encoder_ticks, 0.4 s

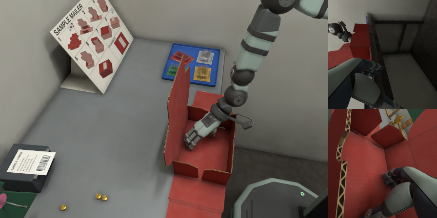R joints 105 -9 16 98 -3 28 -37, 481 -8 773, 9 -6 -99, 73 68 2, 81, tips 12 -9 104, 19 89 103, 3 83 105, -11 86 102. L joints 76 66 14 101 -55 -7 -160, 355 312 739, 66 -1 -75, -20 96 -19, 81, tips 13 10 103, 18 -89 104, 3 -89 105, -11 -90 102. Torso joints 746. Base. Camera 508 538 1504, 13 -67 -73, -98 -21 2
3241,1943,2233,3165,2011,2370,1629,81,12,-9,104,19,89,103,3,83,105,-11,86,102,2908,2794,2213,3193,1417,1967,230,81,13,10,103,18,-89,104,3,-89,105,-11,-90,102,746,0,0,2048

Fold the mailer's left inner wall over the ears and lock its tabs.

3226,1939,2229,3146,2015,2352,1629,77,12,-3,106,18,85,105,3,89,106,-11,86,102,2804,2734,2259,3075,1360,1953,214,80,12,11,104,18,-89,105,3,-89,105,-11,-90,102,746,0,0,2048
